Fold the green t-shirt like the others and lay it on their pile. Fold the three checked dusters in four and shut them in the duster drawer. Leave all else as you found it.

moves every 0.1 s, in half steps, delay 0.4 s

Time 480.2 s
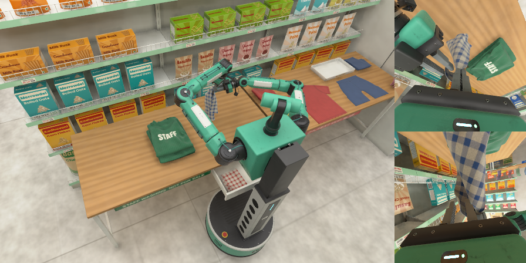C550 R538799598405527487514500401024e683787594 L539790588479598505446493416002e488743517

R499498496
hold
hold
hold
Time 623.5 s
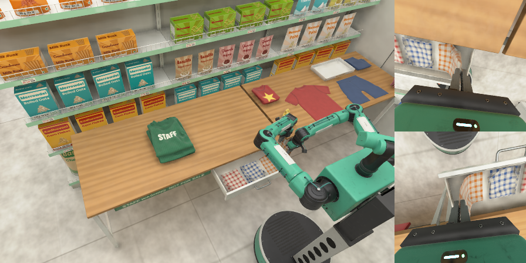C550 R677867511489599501410491457003e768788538 L666864535495599490591508542005e606783475

hold
R506502499498500502500 L504502499498500502500
R513506502499500504500e520500498 L509506502
R517510505497500507500 L518510507497500505500
R520512506497500507500 L520514508497500507500
R520516506497500507500 L520518506497500507500
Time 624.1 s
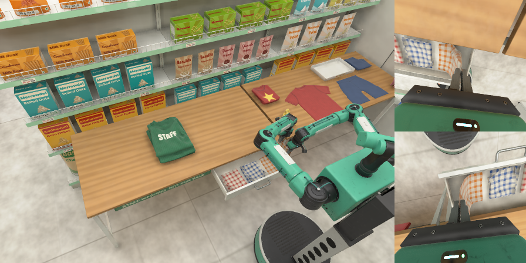C550 R677867511489599501410491457003e768788538 L666864535495599490591508542005e606783475

R518518507497500507500 L518518509497500507500
R518520507497498507500 L516522507497500507500
R516520507497498507500 L515524505498500509500
R515522505497500507500 L515524503497500507500
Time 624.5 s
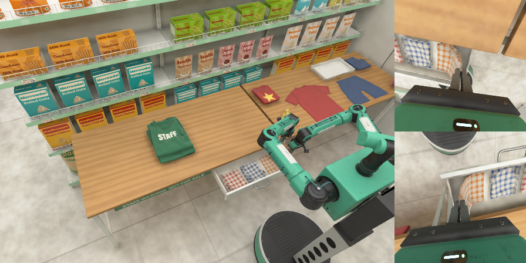C550 R680869512485599500411486457003e774788538 L670866536492599488590512541005e612785477

R513524504497500507500 L513524504497502507500
R513526504497500507500 L511524502497502507500
R511526504497500507500 L510524500499500506500
R511526504497500505500 L509524502499500504500
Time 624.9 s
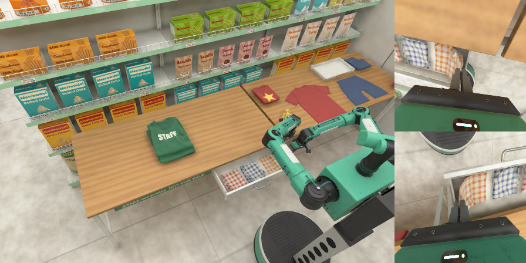C550 R684874514480598497412481456003e781791536 L673871538487598486589518541005e621788480

R511526502 L509526502
R509524502 L509524502500500502500
R506520501e500506500 L507520503
R504516499500500502500 L504516501
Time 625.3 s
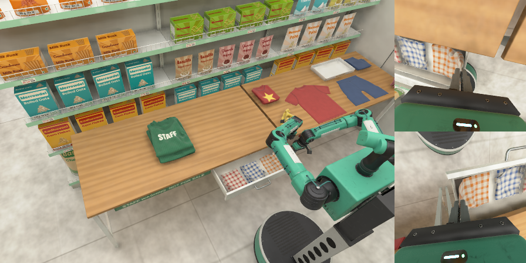C550 R687880516475597495413475457003e786795534 L676878539482597484589523540005e628792481

R502510498 L504510497
L502502498
R500500498 Le511498502
hold
